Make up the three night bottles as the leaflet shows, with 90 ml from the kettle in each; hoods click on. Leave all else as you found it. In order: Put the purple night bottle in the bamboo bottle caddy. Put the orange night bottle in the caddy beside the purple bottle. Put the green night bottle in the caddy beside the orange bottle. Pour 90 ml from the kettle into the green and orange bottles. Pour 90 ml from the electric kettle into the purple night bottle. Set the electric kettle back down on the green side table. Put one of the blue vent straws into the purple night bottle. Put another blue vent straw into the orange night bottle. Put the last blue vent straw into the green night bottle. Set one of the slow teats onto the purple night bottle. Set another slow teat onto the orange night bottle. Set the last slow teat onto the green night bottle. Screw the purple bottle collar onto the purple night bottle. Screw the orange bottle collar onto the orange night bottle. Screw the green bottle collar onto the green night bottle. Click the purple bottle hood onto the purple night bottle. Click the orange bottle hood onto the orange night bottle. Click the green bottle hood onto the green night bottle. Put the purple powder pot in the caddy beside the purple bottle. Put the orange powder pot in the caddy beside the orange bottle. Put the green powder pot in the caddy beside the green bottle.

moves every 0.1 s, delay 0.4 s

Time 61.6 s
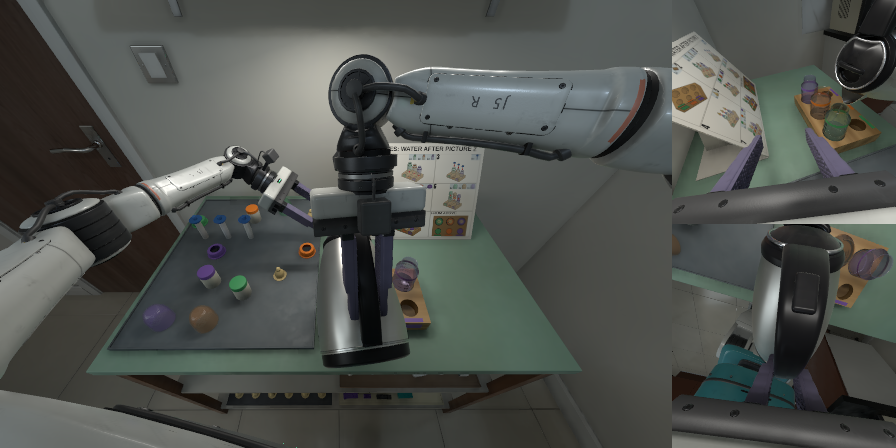C544 R515575286506590457599500514028e580515286 L498603363582556485482500402074e413556305 E512544

R501504495506500501500
R500501497
R499498499502500500500
hold
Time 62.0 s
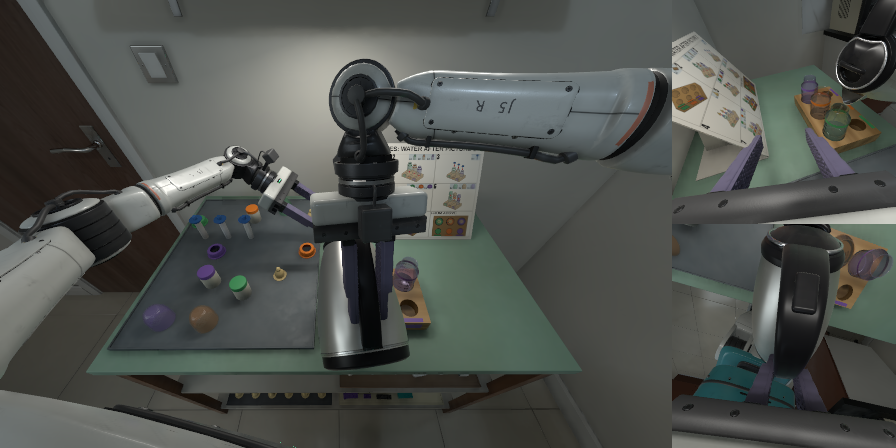C544 R515576285506591459599500514028e582514285 L498603363582556485482500402074e413556305 E512544

hold
R500497501502500501500
hold
hold
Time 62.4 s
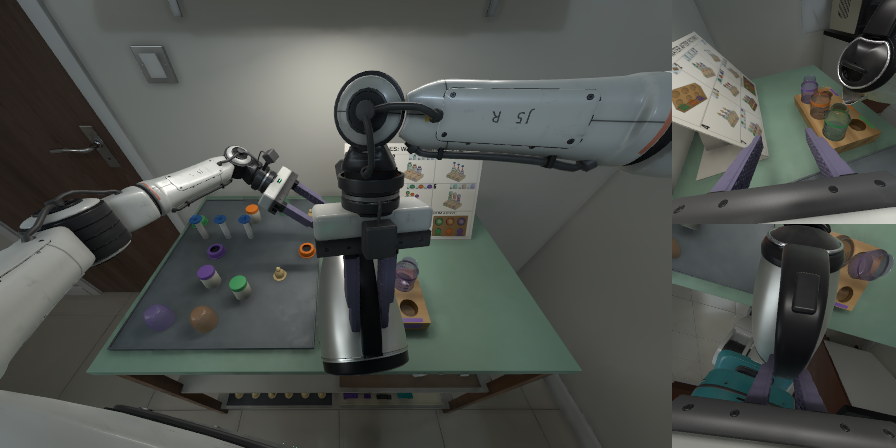C544 R515579283505593464599500514028e583514284 L498603363582556485482500402074e413556305 E512544

hold
hold
hold
R503497499503501500500 L504499499
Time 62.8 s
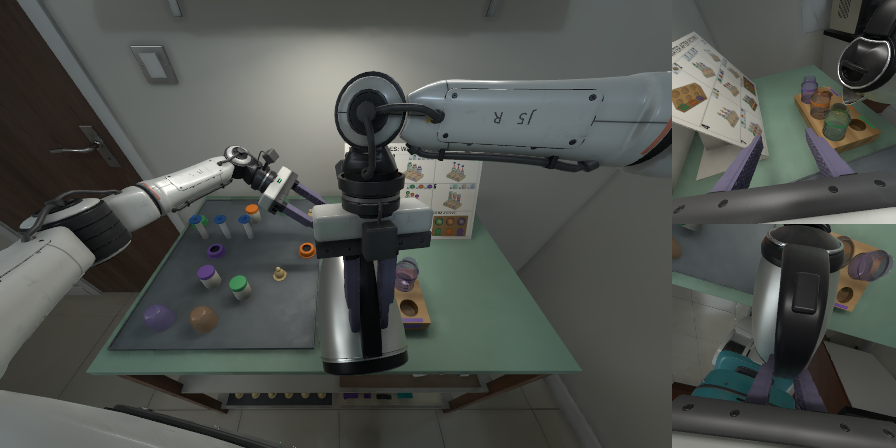C544 R515579283504593465599501514028e584514284 L498603363582556485482500402074e413556305 E512544

R507497498504502500500 L510499499
R512496498505504500500 L518499499
R516495498504505501500 L525500500
R520496499502506500500 L529500501
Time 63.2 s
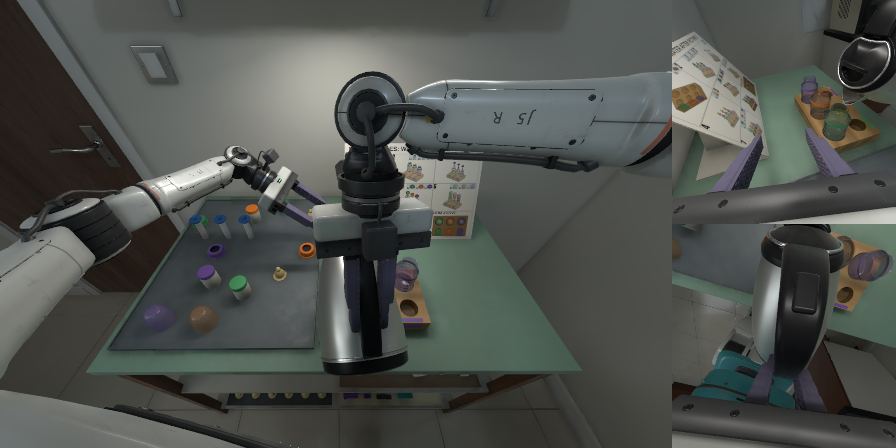C544 R515579283504593464599501514028e584514284 L498603363582556485482500402074e413556305 E512544

R520496500500506500500 L529500500
R517496502499505500500 L525500500
R512495503498504500500 L519499500
R507495503 L510499499
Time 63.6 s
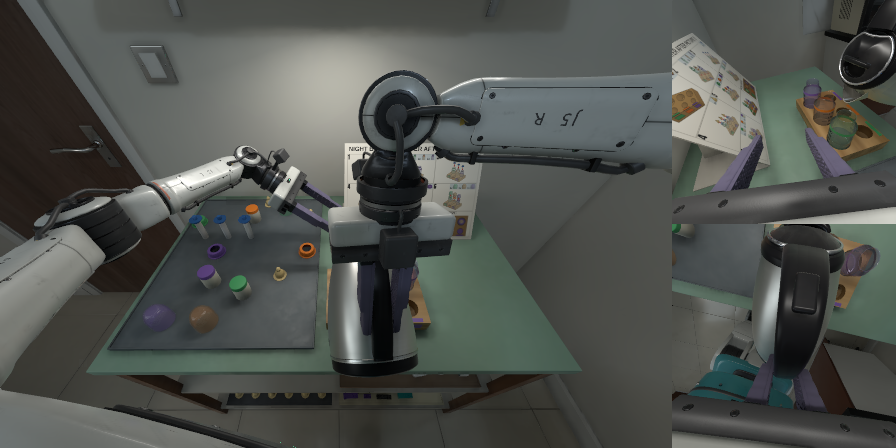C544 R520579282502595469600501509028e591513282 L506603363582556485482500402074e417556307 E512544

L503500500
R499497501
hold
hold
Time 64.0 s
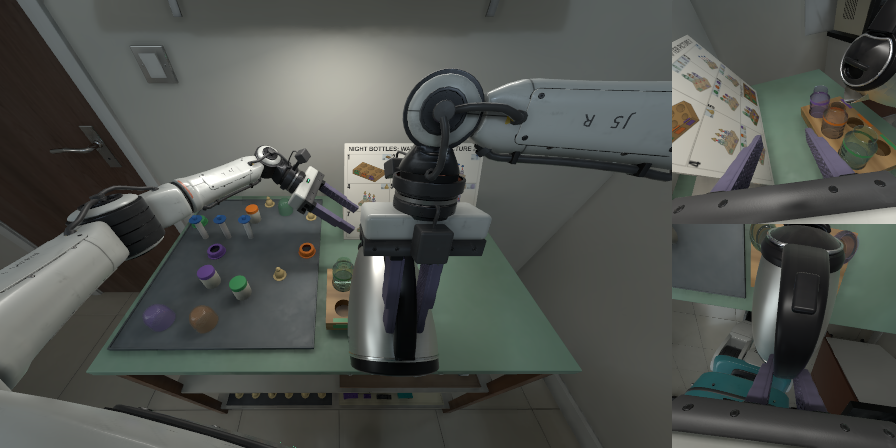C544 R528579283499594465600501501028e598514278 L517603363582556485482500402074e424556309 E512544

hold
R500495502500500500500
R500494504498500500500
R500493505497500500500
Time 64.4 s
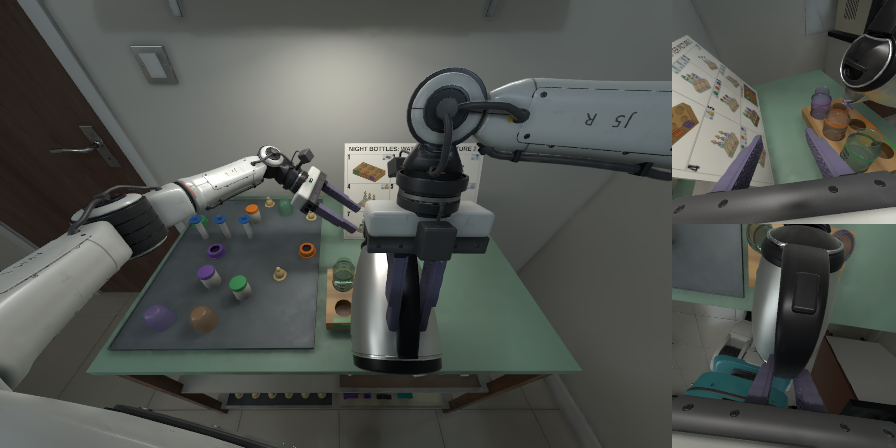C544 R528579283500594465600501500028e598514278 L518603364582556485482500402074e425557309 E512544

R500492504498500500500
R500492504498500500500
R500492504498500500500 L500499499
R500493504499500500500
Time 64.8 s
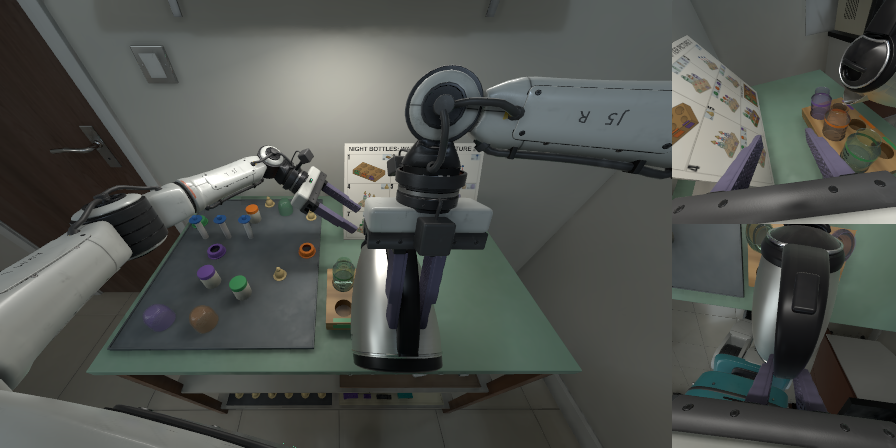C544 R528578284500593462600501500028e597514279 L518603364582556485482500402074e425557309 E512544

R500493503499500500500
R500493503499500500500
R500493503499500500500
R500493503499500500500
